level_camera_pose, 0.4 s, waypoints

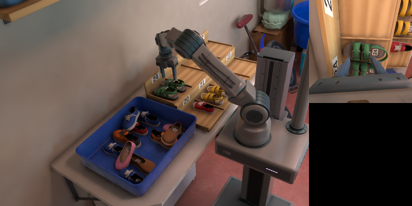R -28 893 1380, 4 100 -1, 87 -4 -48, 59. Base. Camera 1076, -7 61 79, 99 12 0
R493723595504600499587496452059 B500500500

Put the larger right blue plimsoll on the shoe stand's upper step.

R486723586508600498600491497025
